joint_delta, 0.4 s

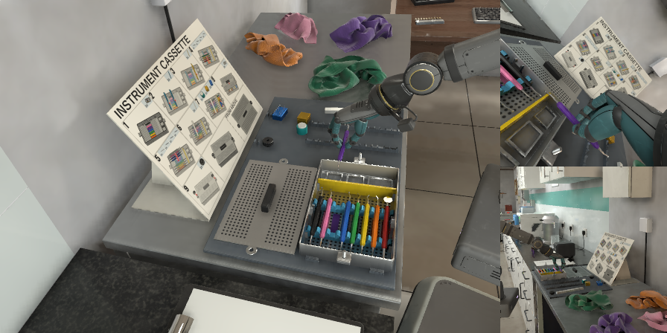R joints 15 -11 31 128 16 17 -12, 445 143 84, 14 4 -99, 95 29 14, 5, tips 13 31 104, 17 49 105, 3 48 105. Torso joints 480. Base. Camera 189 779 642, 48 -57 -67, -82 -56 -11

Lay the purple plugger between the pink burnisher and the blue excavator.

R647466778478347513790495t501510497i500493498m500496498 B500500500
